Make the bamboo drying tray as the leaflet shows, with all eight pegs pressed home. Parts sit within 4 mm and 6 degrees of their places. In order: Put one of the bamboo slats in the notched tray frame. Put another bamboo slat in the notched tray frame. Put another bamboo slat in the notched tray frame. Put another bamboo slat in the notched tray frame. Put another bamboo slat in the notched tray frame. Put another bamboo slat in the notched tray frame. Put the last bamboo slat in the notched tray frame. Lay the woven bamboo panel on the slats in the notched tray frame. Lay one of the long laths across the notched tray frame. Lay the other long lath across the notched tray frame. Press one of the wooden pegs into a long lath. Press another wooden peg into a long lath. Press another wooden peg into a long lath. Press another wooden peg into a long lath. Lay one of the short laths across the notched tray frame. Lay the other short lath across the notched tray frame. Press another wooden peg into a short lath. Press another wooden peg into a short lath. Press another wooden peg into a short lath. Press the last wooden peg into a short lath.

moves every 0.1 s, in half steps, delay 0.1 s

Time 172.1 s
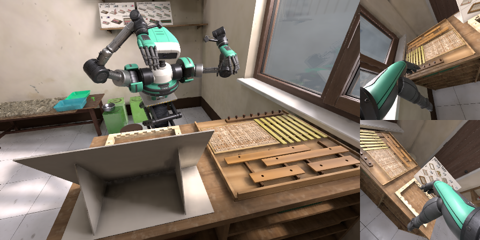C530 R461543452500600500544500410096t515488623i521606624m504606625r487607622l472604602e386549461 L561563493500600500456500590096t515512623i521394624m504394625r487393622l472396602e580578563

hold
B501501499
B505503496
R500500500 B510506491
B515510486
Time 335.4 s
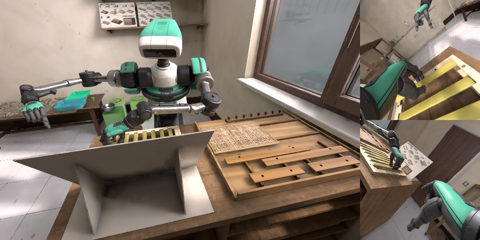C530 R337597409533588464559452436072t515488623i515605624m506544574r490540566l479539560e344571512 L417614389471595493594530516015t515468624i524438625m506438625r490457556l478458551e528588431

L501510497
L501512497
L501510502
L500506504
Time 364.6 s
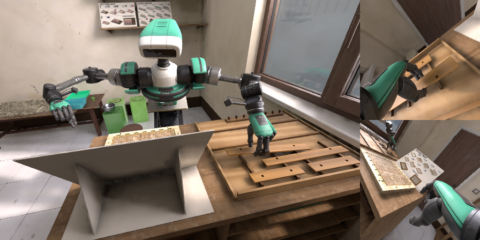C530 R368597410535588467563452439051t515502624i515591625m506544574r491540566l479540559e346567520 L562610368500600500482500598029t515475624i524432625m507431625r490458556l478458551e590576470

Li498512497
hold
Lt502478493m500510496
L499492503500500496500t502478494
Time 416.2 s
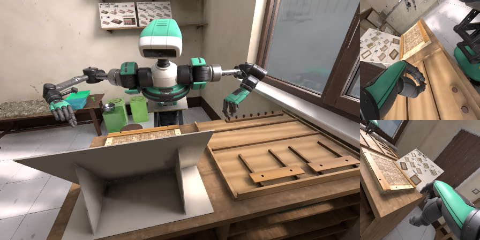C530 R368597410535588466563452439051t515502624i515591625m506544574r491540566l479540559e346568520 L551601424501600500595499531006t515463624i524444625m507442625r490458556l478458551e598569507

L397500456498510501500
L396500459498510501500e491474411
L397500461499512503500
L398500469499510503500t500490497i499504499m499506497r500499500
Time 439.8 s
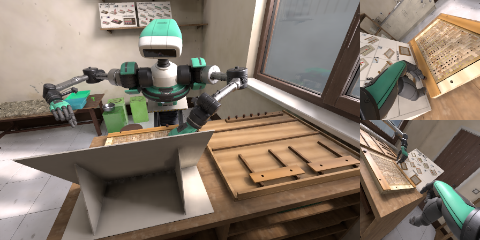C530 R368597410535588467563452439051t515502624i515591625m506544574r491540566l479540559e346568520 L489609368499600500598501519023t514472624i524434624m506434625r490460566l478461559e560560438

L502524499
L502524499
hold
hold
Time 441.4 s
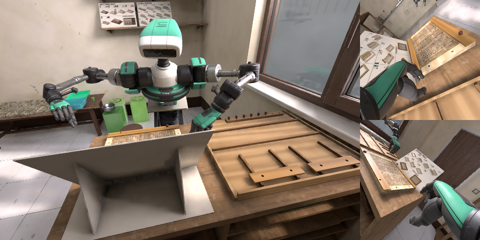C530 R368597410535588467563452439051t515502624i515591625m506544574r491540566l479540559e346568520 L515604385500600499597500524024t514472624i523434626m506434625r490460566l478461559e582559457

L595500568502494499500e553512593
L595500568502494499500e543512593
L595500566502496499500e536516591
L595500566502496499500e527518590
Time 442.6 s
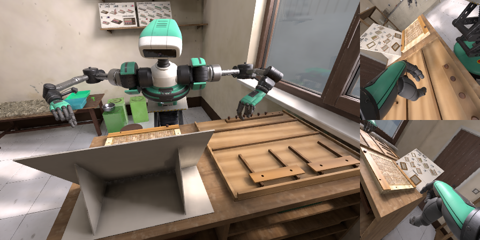C530 R367597410535588467563452439051t515502624i515591625m506544574r491540566l479540559e346568520 L575604427500600499594500535024t514472624i523434626m506434625r490460566l478461559e597570512

L596498565502496499500e490516547
L597500567502496499500e489514539
L596500565502494499500
L595502562
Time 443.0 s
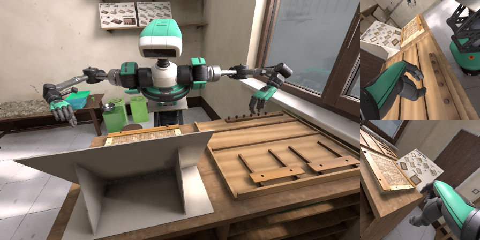C530 R367597410535588466563452439051t515502624i515591625m506544574r491540566l479540559e346568520 L594604441500600499592500538024t514472624i523434626m506434625r490460566l478461559e595574522

L589504558502496499500
L575508550502496499500
L558512539500496500500
L537520524
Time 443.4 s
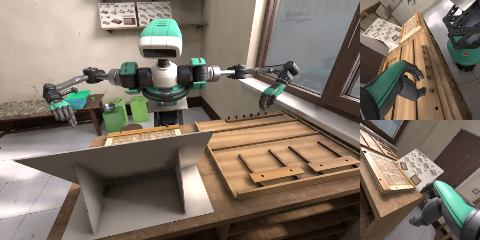C530 R368597410535588466563452439051t515502624i515591625m506544574r491540566l479540559e346568520 L611606452500600500591501541024t514472624i523434626m506434625r490460566l478461559e593575527

L517524511
L505516502
hold
hold
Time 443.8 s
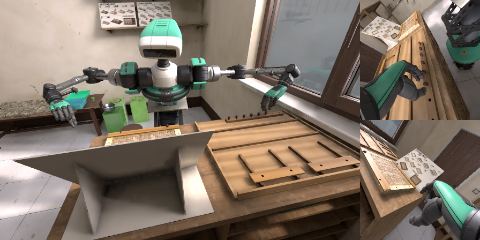C530 R368597410535588467563452439051t515502624i515591625m506544574r491540566l479540559e346568520 L615609454500600499591501542024t514472624i523434626m506434625r490460566l478461559e593575528

hold
hold
L498512501502500499500
L498522501e499508503
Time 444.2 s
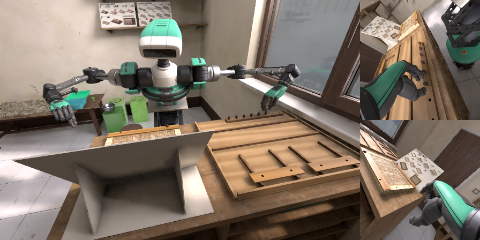C530 R368597410535588467563452439051t515502624i515591625m506544574r491540566l479540559e346568520 L615609454500600499591500542024t514472624i523434626m506434625r490460566l478461559e593575528

L499524503
L501516502
L500510500
hold
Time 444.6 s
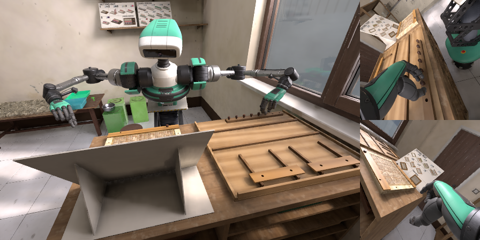C530 R368597410535588467563452439051t515502624i515591625m506544574r491540566l479540559e346568520 L615614454500600500591500542024t514472624i523434626m506434625r490460566l478461559e593576528

hold
hold
Lt501495500i500507499m500505500
hold
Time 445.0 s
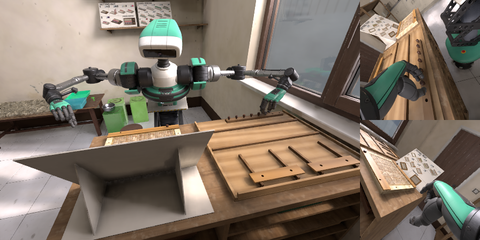C530 R368597410535588467563452439051t515502624i515591625m506544574r491540566l479540559e346568520 L615614454500600500591500542023t514472624i523434626m506434625r490460566l478461559e593576528

Li500506500m500505500
Lt500496500i500504500m500505500
Lt500496500i500504500m500505500
Lt500496500i500505500m500505500
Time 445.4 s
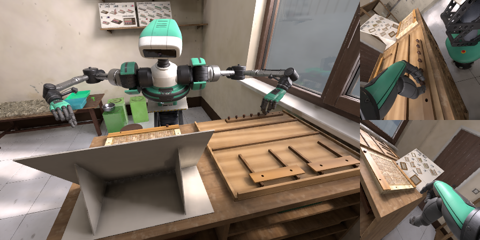C530 R367597410535588467563452439051t515502624i515591625m506544574r491540566l479540559e346568520 L615614454500600500591500542010t515466624i523442625m506441625r490460566l478461559e593576528

Lt500501500i500505500m500501500
Lt500497499i500501499m500502499
Lt500492498i499501499m500503498r500500499l501499499
Lt501489497i499501499m500504498r500500497l501499497
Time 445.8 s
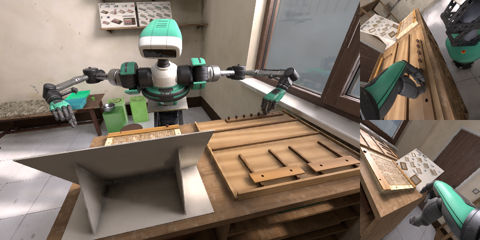C530 R367597410535588467563452439051t515502624i515591625m506544574r491540566l479540559e346568520 L615614454500600500591500542008t515466625i524444625m506443626r490460566l478461559e593576528

Lt501491497i499503499
Li499504498m500505498r500500497l501500497
L501496502i499505498r500500497l500500498
L501490502t500492498l500500498
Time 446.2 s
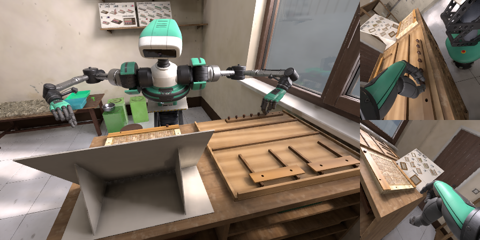C530 R367597410535588467563452439051t515502624i515591625m506544574r491540566l479540559e346568520 L615614454500600500591500542006t516464624i523444625m506443625r490460562l479461556e593576528

L500484500r500500497l500500498
L500478500t500491498l500499498
L498468501r500499497l500499498
L498456501l500499498
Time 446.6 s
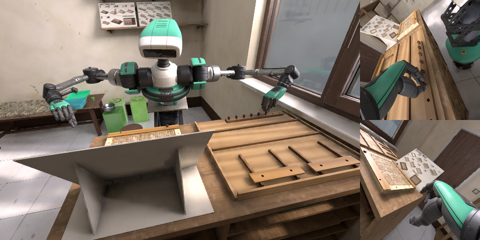C530 R368597410535588467563452439051t515502624i515591625m506544574r491540566l479540559e346568520 L615610454500600500591500542006t515464624i523444625m506443625r490460559l479460553e593576528

L479456491500502500500r500499498
L446464476500504500500t501490497m500506498r500499499l500499499
L417474464500506500500
L403486456500506500500t501489496i499505498m499506497r499499499e503502492
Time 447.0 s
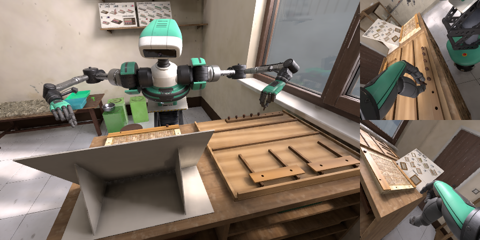C530 R368597410535588466563452439051t515502624i515591625m506544574r491540566l479540559e346568520 L607602451500600500592500540006t515464624i523444625m507443626r490459557l478459551e593575527

L398496454500506500500r499499499e506506487
L394500453500508500500r500499499
L394500453499508503500r500499499
L393502452499508503500
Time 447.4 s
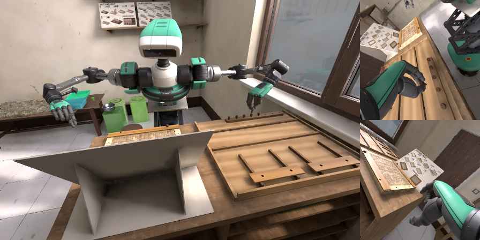C530 R368597410535588466563452439051t515502624i515591625m506544574r491540566l479540559e346568520 L586601441501600501594499535006t516464624i523444625m506443625r490458556l478458551e594575525

L393502452499508503500
L394500453498506501500
L394500453498506501500
L394500453499508503500
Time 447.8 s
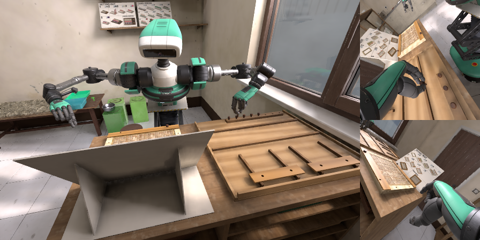C530 R368597410535588467563452439051t515502624i515591625m506544574r491540566l479540559e346568520 L563601431501600500595499530005t516464624i523444625m506443625r490457556l478458551e596572517

L395500451501508502500
L395500451500506500500
L395500451498506501500t499490497
L396500453496508501500
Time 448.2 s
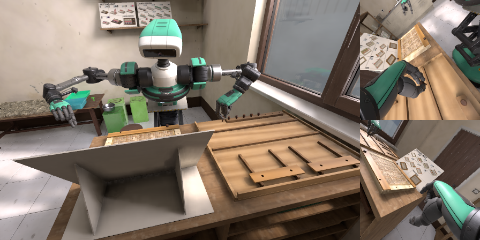C530 R368597410535588467563452439051t515502624i515591625m506544574r491540566l479540559e346568520 L541601421501600501597499525005t516464624i523444625m506443625r490457556l478458551e598567501

L396502453498508501500e484474405
L396502453499506503500e476470406
L394500464499506503500
L389500481
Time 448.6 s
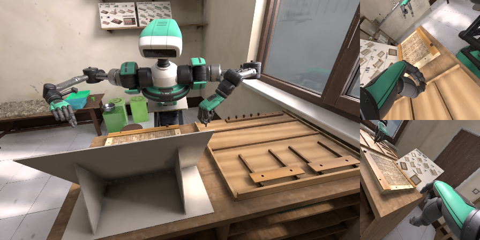C530 R367597410535588467563452439051t515502624i515591625m506544574r491540566l479540559e346568520 L519602412500600501598499520006t515464624i523444625m506443625r490457556l478458551e595562481

L386500495
L384500507e464480435
L384498511497500503500e458476437
L384498511e449472434
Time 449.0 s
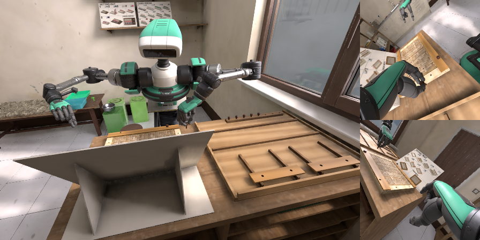C530 R368597410535588466563452439051t515502624i515591625m506544574r491540566l479540559e346568520 L496602411500600501598500518006t515464624i523444625m506443625r490457556l478458551e587558465

L384502511e441474433
L384502511499500503500e431474433
L384500511e428476438
L384498511497498503500e422476443
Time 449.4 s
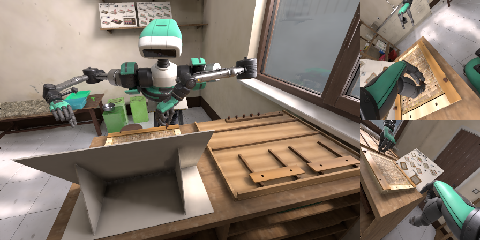C530 R367597410535588467563452439051t515502624i515591625m506544574r491540566l479540559e346568520 L471602414499600501598501518006t515464624i523444625m506443625r490457556l478458551e575553451

L387498512e413474448
L388498511499500503500e409476454
L388500510500500504500e405480460
L385502508e401484466
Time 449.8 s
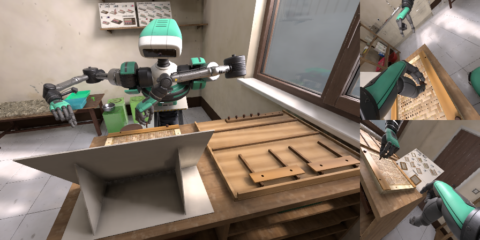C530 R367597410535588467563452439051t515502624i515591625m506544574r491540566l479540559e346567520 L448602416498600501598502518006t515464624i523444625m506443625r490457556l478458551e557547439

L387500508497500503500e397484474
L390500509
L405506509
L426516508
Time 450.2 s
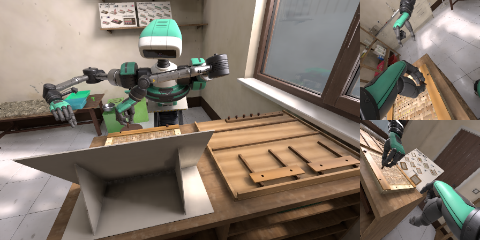C530 R367597410535588467563452439051t515502624i515591625m506544574r491540566l479540559e346568520 L424602418497600500598503518006t515464624i523444625m506443625r490457556l478458551e536545433

L452524504
L477528501
L493520498499498503500
L500510500
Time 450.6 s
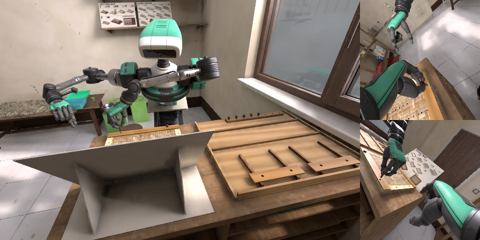C530 R367597410535588467563452439051t515502624i515591625m506544574r491540566l479540559e346568520 L416607419497600500598503518006t515464624i523444625m506443625r490457556l478458551e525547432

hold
hold
hold
hold
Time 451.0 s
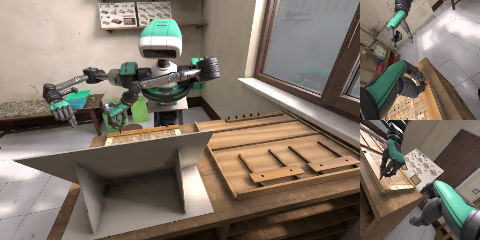C530 R367597410535588467563452439051t515502624i515591625m506544574r491540566l479540559e346568520 L416608419496600499598504519006t515464624i523444625m506443625r490457556l478458551e525547432

L497500499497500497500
L496500500494500491500
L494500502494500490500
L495500504496500491500
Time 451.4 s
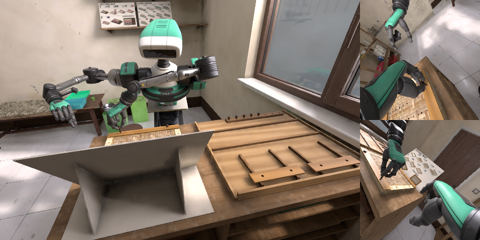C530 R367597410535588467563452439051t515502624i515591625m506544574r491540566l479540559e346568520 L415608419500600497598501519006t515464624i523444625m506443625r490457556l478458551e523546432

Le493506498
L498500501
hold
hold
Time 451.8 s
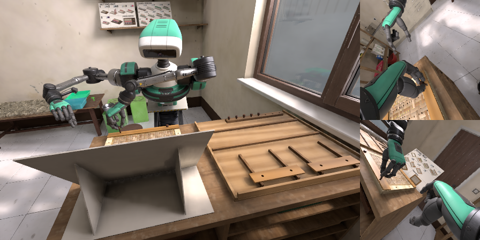C530 R367597410535588467563452439051t515502624i515591625m506544574r491540566l479540559e346568520 L415608419503600496598498519006t515464624i523444625m506443625r490457556l478458551e521546432

hold
hold
hold
hold
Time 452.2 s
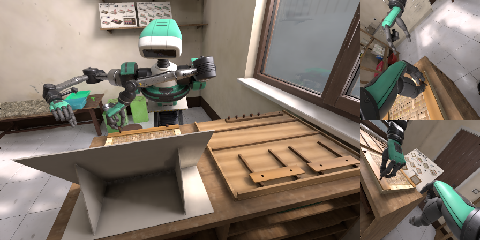C530 R367597410535588467563452439051t515502624i515591625m506544574r491540566l479540559e346568520 L415608419503600496598498519006t515464624i523444625m506443625r490457556l478458551e521546432

L501500502
L501504502
L501506502
L500506500
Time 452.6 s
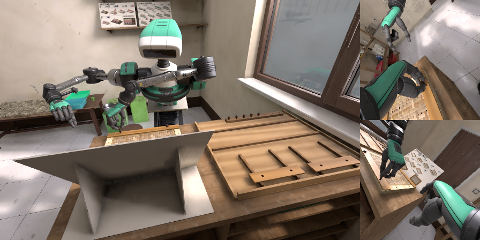C530 R367597410535588467563452439051t515502624i515591625m506544574r491540566l479540559e346568520 L415609420503600496598498519006t515464624i523444625m506443625r490457556l478458551e521546432

L500506500
hold
hold
hold
